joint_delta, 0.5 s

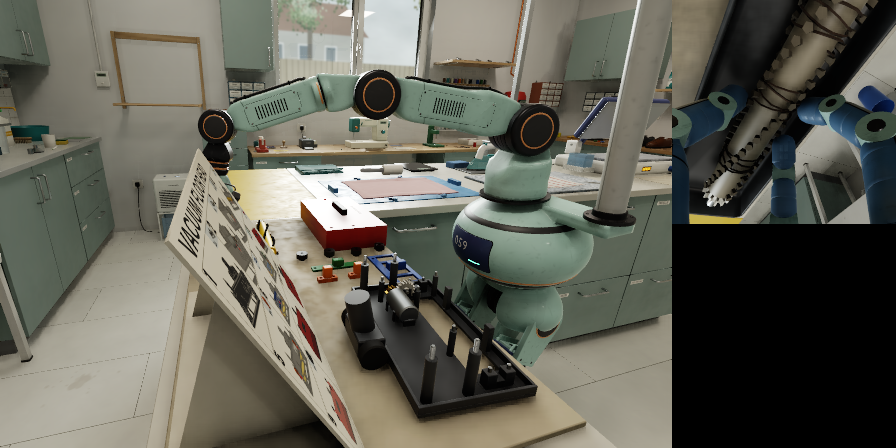R joints 11 69 34 3 62 -11, 730 -131 47, 17 0 -98, 98 -1 17, 35, tips 0 -37 150, 17 10 147, -17 10 147. Torso joints 311. Base. Camera 690 705 353, -30 -90 -33, -95 31 2

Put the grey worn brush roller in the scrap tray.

R500505501500494500485t500509498i501500500m499500500 B500500500
